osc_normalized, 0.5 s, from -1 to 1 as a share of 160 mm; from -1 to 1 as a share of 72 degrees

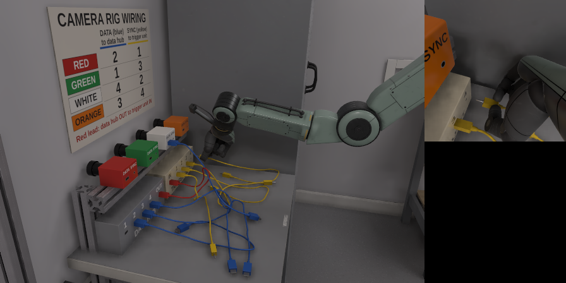R 801 117 47, 35 20 -91, 21 -97 -13, 0, tips 22 42 128, 25 68 130, 8 54 76, -13 52 68. Camera 197 963 512, 53 -77 -36, -83 -56 0

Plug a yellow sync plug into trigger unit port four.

[0.071, 0.021, -0.053, 0.001, -0.004, -0.009, 1.00, 0.000, 0.000, 0.000, 0.000, 0.000, 0.000, 0.000, 0.000, 0.000, 0.000, 0.000, 0.000]
